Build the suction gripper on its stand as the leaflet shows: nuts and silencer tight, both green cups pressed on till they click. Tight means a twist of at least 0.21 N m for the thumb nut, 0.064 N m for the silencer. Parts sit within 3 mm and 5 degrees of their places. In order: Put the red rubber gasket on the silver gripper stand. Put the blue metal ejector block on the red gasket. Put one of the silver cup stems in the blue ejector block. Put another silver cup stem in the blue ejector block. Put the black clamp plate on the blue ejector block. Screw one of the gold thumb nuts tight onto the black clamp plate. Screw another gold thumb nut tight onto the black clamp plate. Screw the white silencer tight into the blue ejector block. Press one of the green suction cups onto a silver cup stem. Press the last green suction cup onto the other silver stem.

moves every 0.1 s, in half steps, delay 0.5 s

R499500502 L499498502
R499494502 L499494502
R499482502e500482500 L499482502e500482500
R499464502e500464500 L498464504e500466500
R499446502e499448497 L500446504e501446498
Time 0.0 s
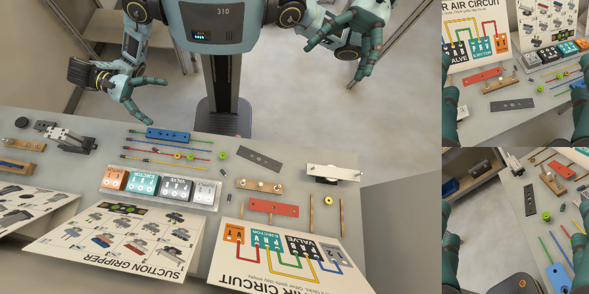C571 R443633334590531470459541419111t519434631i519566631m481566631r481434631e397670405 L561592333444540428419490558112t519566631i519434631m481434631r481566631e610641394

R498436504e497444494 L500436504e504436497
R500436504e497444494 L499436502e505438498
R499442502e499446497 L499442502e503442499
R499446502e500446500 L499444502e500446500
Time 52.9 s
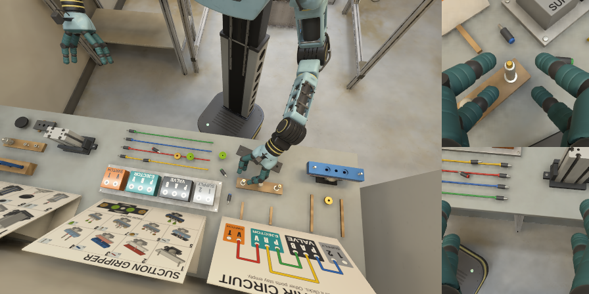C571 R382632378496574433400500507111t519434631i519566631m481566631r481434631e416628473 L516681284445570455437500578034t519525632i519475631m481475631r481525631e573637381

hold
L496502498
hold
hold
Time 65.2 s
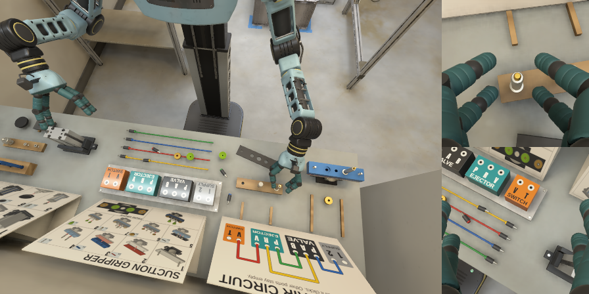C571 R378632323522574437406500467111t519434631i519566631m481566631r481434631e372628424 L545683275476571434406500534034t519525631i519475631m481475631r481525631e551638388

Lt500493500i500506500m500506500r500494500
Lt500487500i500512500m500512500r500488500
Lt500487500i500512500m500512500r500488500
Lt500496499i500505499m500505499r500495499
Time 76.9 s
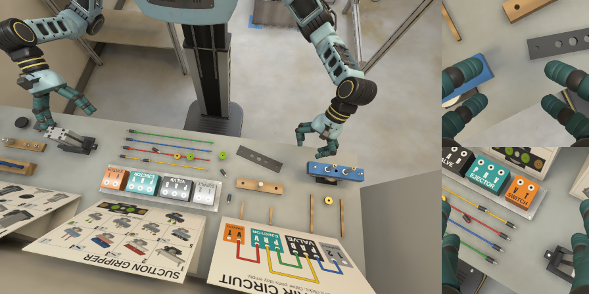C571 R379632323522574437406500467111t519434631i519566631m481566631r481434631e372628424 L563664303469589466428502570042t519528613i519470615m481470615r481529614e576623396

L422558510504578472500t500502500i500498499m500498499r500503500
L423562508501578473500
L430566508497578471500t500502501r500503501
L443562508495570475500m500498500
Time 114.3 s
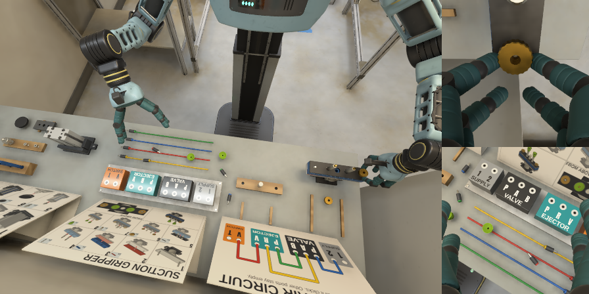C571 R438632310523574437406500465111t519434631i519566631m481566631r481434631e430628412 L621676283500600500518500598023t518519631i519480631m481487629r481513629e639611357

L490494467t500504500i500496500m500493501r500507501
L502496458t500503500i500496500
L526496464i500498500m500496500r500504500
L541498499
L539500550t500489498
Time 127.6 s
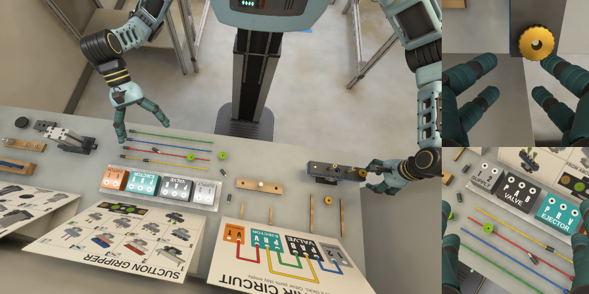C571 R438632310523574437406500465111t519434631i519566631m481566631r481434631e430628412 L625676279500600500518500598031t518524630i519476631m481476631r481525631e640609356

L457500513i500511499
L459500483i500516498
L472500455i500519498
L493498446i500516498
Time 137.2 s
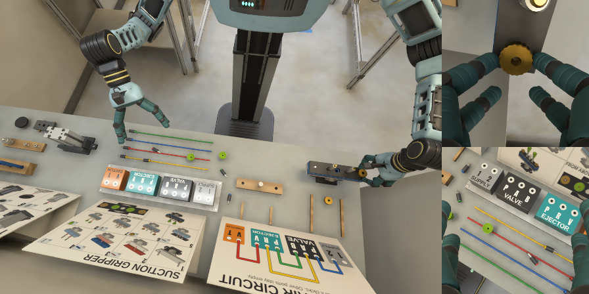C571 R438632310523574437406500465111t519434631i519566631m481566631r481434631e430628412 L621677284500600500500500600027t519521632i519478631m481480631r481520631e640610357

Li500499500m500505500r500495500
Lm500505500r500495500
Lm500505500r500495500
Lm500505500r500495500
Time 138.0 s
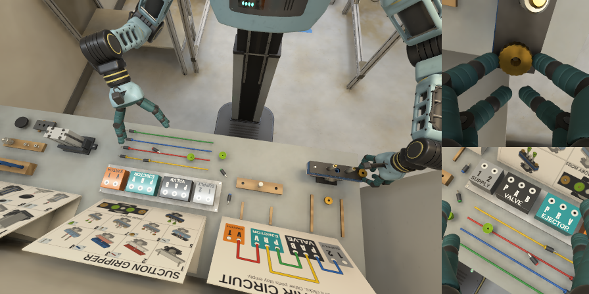C571 R438632310523574437406500465111t519434631i519566631m481566631r481434631e430628412 L621677284500600500500500600029t518522631i519478631m481491631r481509631e640610357

L499498493500552500500t500474487i500537478m500534473r500466473
L497498494499554502500t500475488i500537478
L495498497499540502500m500533474
L493498501500524500500
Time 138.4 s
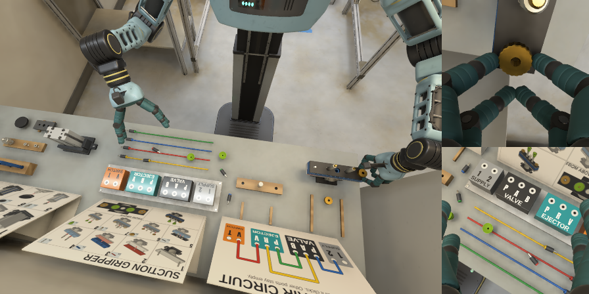C571 R438632310523574437406500465111t519434631i519566631m481566631r481434631e430628412 L621677284500600500503500600024t519520631i519479630m481494630r481506630e640610357

hold
hold
hold
L494496503t499481492i500529486m500526482r500473482
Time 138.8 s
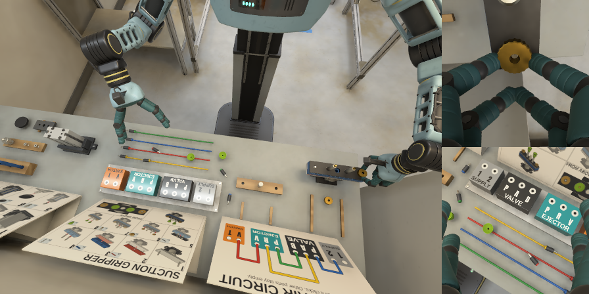C571 R438632310523574437406500465111t519434631i519566631m481566631r481434631e430628412 L621677282500600500530500595021t519518630i519481630m481495630r481505630e640609356

Lt500494498i500511497m500510495r500490495
Lt500501500i500499500m500499500r500501500
Lt500503500i500497500m500497500r500503500
L495496504t500504500i500495500m500495500r500505500
L498490504t500513501i500488500m500480501r500520501
L499462502t499514501m500480501r500520501
L496428500t499507500i500495500r500517500
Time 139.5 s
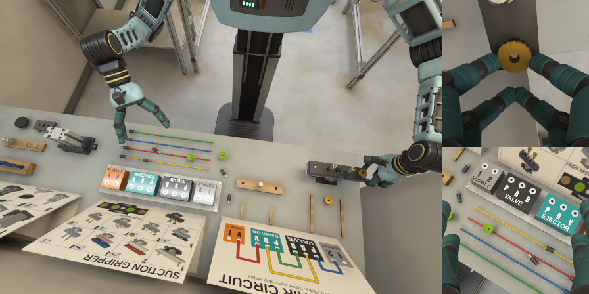C571 R438632310523574437406500466111t519434631i519566631m481566631r481434631e430628412 L621677282500600500534500594024t519519630i519479631m481494630r481506630e640609356

L479412489500496500500t499499500i500501500m500491500
L456416476502492501500t500496500r500504500
L429440459502488501500
L409466446502486501500
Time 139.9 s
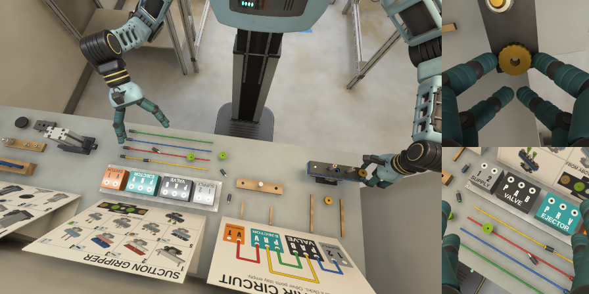C571 R438632310523574437406500466111t519434631i519566631m481566631r481434631e430628412 L620676282500600500535500594039t519527631i519472631m481484631r481516631e640609356

L395498439500484500500
L393524438498482499500
L404546446498484499500
L423562458497486501500
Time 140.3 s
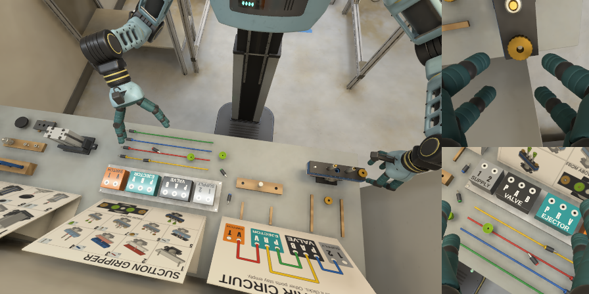C571 R438632311523574437406500466111t519434631i519566631m481566631r481434631e430628412 L616662280500600500532500595043t518530631i519470631m481472631r481528631e639607351

L446580473
L466594484497494501500
L481602492
L490600497
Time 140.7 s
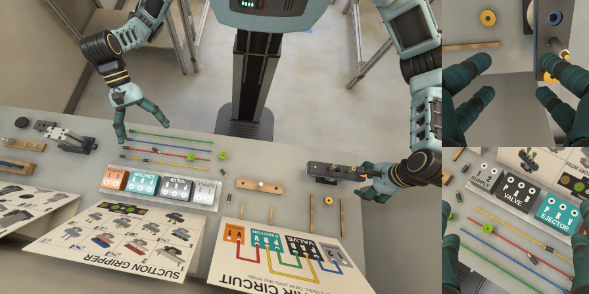C571 R438632310523574437406500466111t519434631i519566631m481566631r481434631e430628412 L599662269500600501523499597042t519529631i519471631m481471631r481529631e625613339

L496584498
L497564501
L499538502
L501518503498498499500
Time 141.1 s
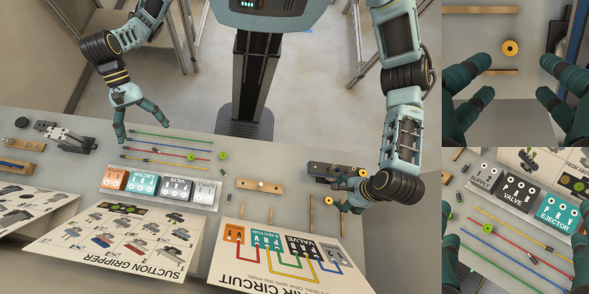C571 R438632310523574437406500466111t519434631i519566631m481566631r481434631e430628412 L590676264500600501518499598042t519529631i519471631m481471631r481529631e615617336

hold
hold
hold
hold
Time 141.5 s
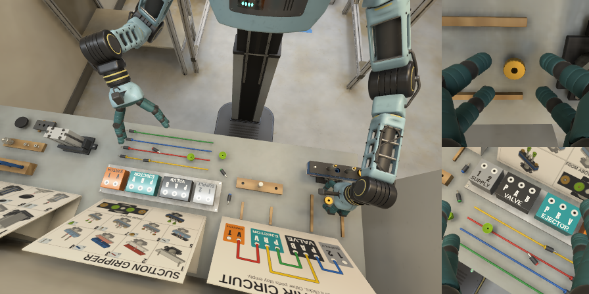C571 R438632310523574437406500466111t519434631i519566631m481566631r481434631e430628412 L588689263500600501518499598042t519529631i519471631m481471631r481529631e611619335

hold
hold
L504500502
hold
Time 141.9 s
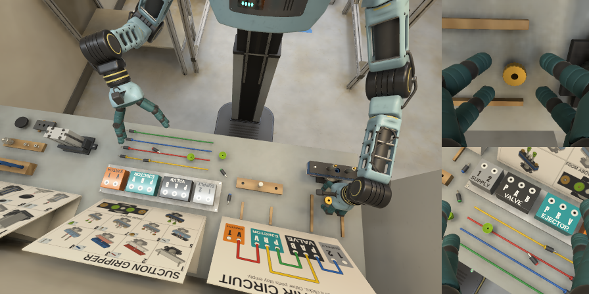C571 R438632310523574437406500465111t519434631i519566631m481566631r481434631e430628412 L588691263500600500517500599042t519529631i519471631m481471631r481529631e610620335

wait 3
L497516501
L495532502
L495544502
L499542502
L501528503
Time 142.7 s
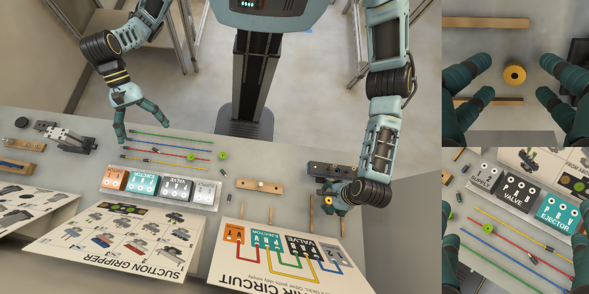C571 R438632310523574437406500465111t519434631i519566631m481566631r481434631e430628412 L589691263500600500517500599042t519529631i519471631m481471631r481529631e610620335

L501514503
L501504503497500501500
hold
hold
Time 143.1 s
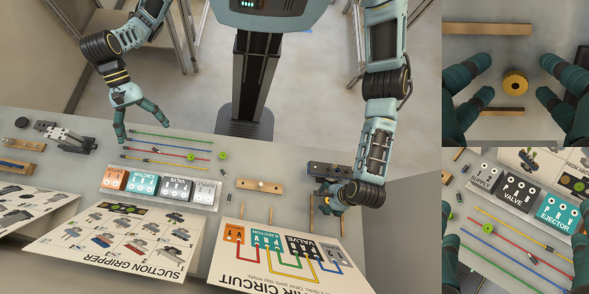C571 R438632310523574437406500466111t519434631i519566631m481566631r481434631e430628412 L588697263500600501517499599042t519529631i519471631m481471631r481529631e607620334

hold
Lt500489500i500511500m500511500r500489500
Lt500494499i500510498m500510498r500489498
Lt500497500i500503500m500504500r500496500
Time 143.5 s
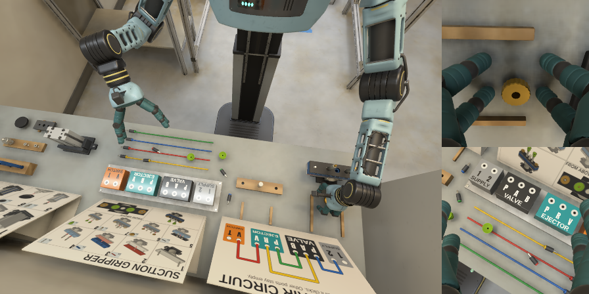C571 R438632310523574437406500465111t519434631i519566631m481566631r481434631e430628412 L588699263500600500517500599042t519529631i519471631m481471631r481529631e606621334

Lt500496500i500504500m500505500r500495500
Lt500493499i500509498m500510498r500489497
Lt500483494i500525490m500525490r500474489
Lt500477489i500535481m500537480r500463479
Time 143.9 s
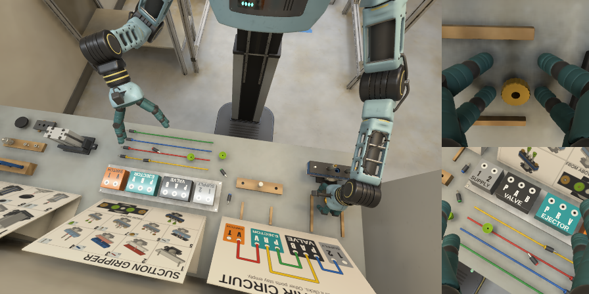C571 R438632310523574437406500465111t519434631i519566631m481566631r481434631e430628412 L588699263500600500517500599028t519522631i519479630m481478631r481521631e607621335

Lt500485493i500524487m500532483r500468483
Lt500510505i500485507m500502500r500499501
Lt500510505
hold
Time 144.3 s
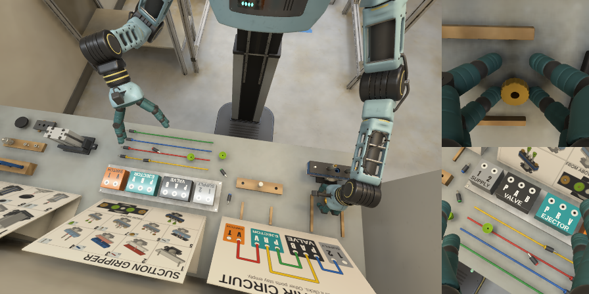C571 R438632310523574437406500465111t519434631i519566631m481566631r481434631e430628412 L588699263500600500517500599012t519515629i519487628m481480631r481520631e607621335

Lm500503500
Lr500497500
Lm500504500
Lr500496499
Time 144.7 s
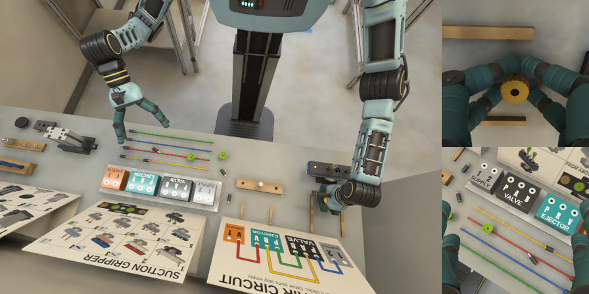C571 R438632310523574437406500465111t519434631i519566631m481566631r481434631e430628412 L588699263500600500517500599008t519514629i519490628m481480631r481520631e607621335

Lm500505499
hold
Lm500506498r500495498
Lt500506500i500494500m500500499r500502499
Lt500511500i500489500m500493499r500508499
Lm500491499r500510499
Lm500491499
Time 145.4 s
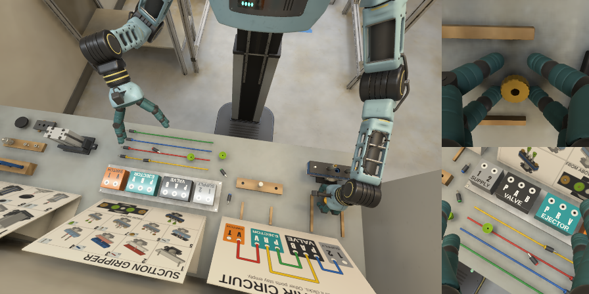C571 R438632310523574437406500465111t519434631i519566631m481566631r481434631e430628412 L588699263500600500517500599020t519518631i519482631m481480632r481520632e607621335

Lm500495500r500504500
hold
hold
hold
L496498503
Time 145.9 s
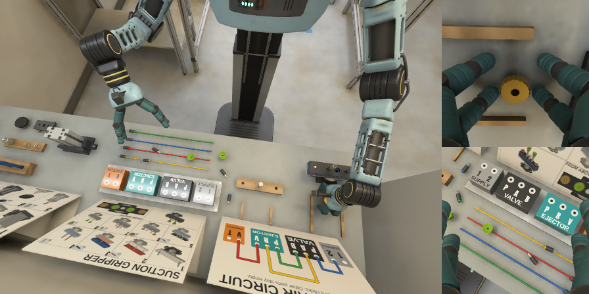C571 R438632310523574437406500465111t519434631i519566631m481566631r481434631e430628412 L588699263500600500517500599040t519529631i519472631m481472631r481529631e607621335

L494498503
L494498503
hold
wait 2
Lt500494500i500506500m500506500r500494500
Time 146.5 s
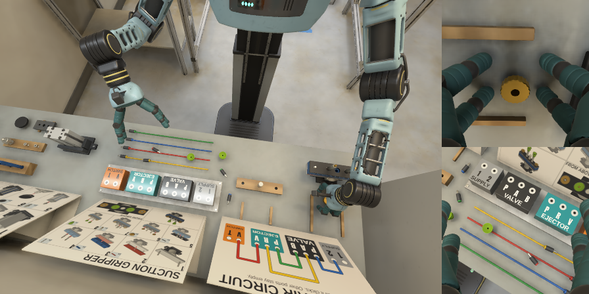C571 R438632310523574437406500465111t519434631i519566631m481566631r481434631e430628412 L588699263500600500517500599041t519529631i519471631m481470631r481529631e606621335

Lt500498500i500504500m500504500r500496500
Lt500489498i500517496m500517496r500483496
Lt500495500i500505500m500505500r500495500
Li500504500m500504500r500496500
Lt500498501i500500501m500497501r500503501
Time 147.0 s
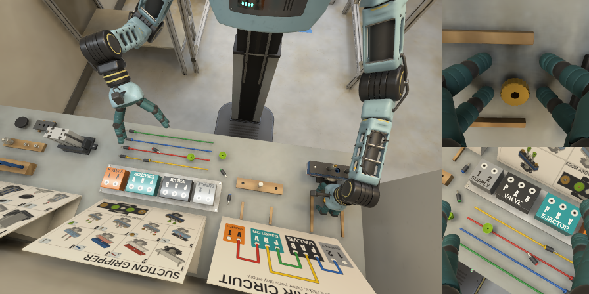C571 R438632310523574437406500465111t519434631i519566631m481566631r481434631e430628412 L587699263500600500517500599040t519528631i519472631m481471631r481529631e606621335

Lt500493498i500512496m500513496r500487496
Lt500484493i500525488m500527488r500473488
Lt500481490i500530483m500534483r500467483
Lt500489495i500518491m500528487r500472487
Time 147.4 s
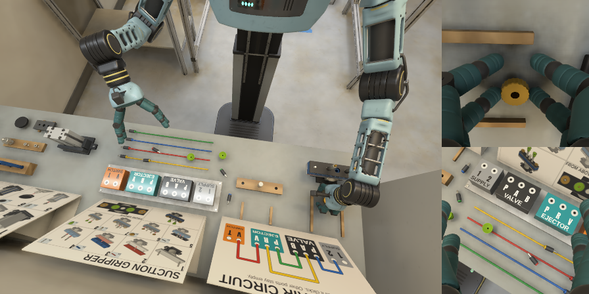C571 R438632310523574437406500465111t519434631i519566631m481566631r481434631e430628412 L587699263500600500517500599023t519520631i519481630m481478631r481522631e606621335

Lt500498499i500505498m500523490r500478490
Lt500500501i500501501m500519493r500481493
Lt500501501i500499501m500516494r500484494
Lt500502501i500497501m500514495r500486495
Lt500508504i500485506m500502501r500498501
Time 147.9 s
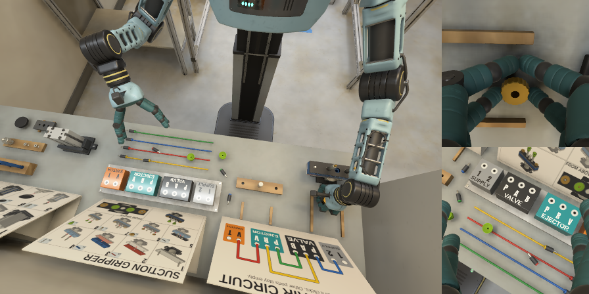C571 R438632310523574437406500465111t519434631i519566631m481566631r481434631e430628412 L587699263500600500517500599000t519509626i519498624m481481630r481519630e606621335

hold
hold
L499490502t500502501m500504500r500496500
L499478502r500495500
L501464503m500505499
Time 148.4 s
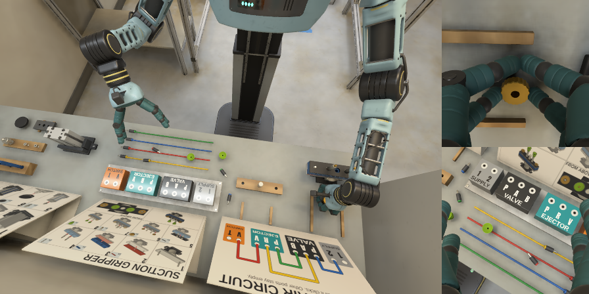C571 R438632310523574437406500465111t519434631i519566631m481566631r481434631e430628412 L587699263500600500517500599000t519511628i519496625m481480630r481520630e606621335

L502456501m500506499r500494499
L501454503
L501460503m500507498r500494498
L501474503r500493498
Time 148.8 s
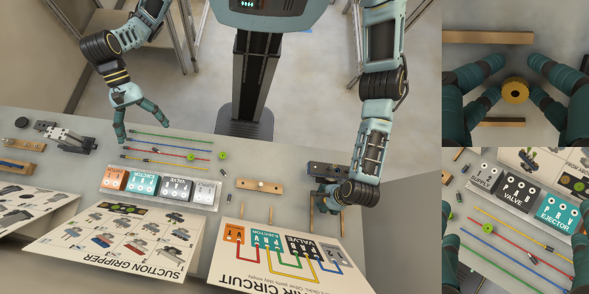C571 R438632310523574437406500465111t519434631i519566631m481566631r481434631e430628412 L587698263500600500517500599019t519518631i519483631m481479632r481521632e607621335

Lr500493497
Lm500508497r500492497
hold
Lr500492497
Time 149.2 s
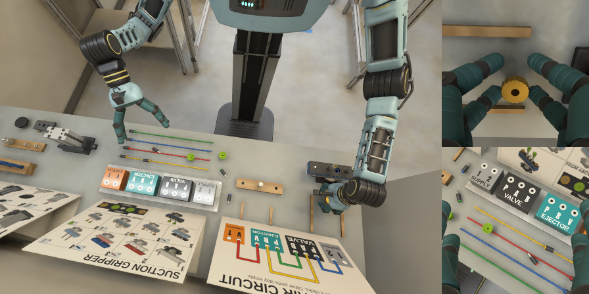C571 R438632310523574437406500465111t519434631i519566631m481566631r481434631e430628412 L587690263500600499517501599020t519518631i519482631m481480632r481521632e610620336

Lm500509497r500491497
L502508501
L504528500
L506540501m500510497r500490497
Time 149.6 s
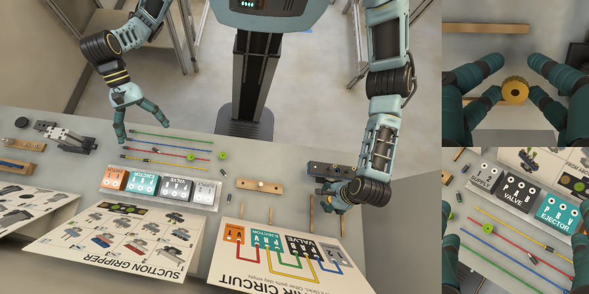C571 R438632310523574437406500465111t519434631i519566631m481566631r481434631e430628412 L587689263500600500517500599020t519518631i519482631m481480632r481520632e611620336

L506542501m500510496
L504534502
L502528501m500511496r500489496
L503520504
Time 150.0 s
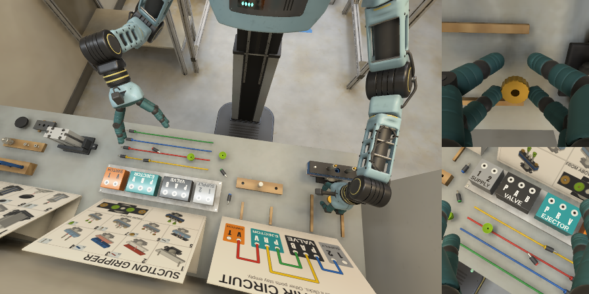C571 R438632310523574437406500465111t519434631i519566631m481566631r481434631e430628412 L587691263500600500517500599020t519518631i519482631m481480632r481520632e610620335

Lr500488496
L501502503m500512496
Lr500488496
hold
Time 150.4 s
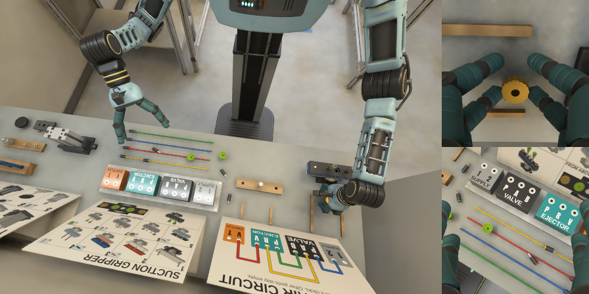C571 R438632310523574437406500466111t519434631i519566631m481566631r481434631e430628412 L588697263500600500517500599020t519518631i519482631m481480631r481520632e607621335

Lm500513496r500487496
Lt500506500i500493500m500507497r500494497
Lt500508500i500492500m500504497r500497497
Lm500503497r500498497
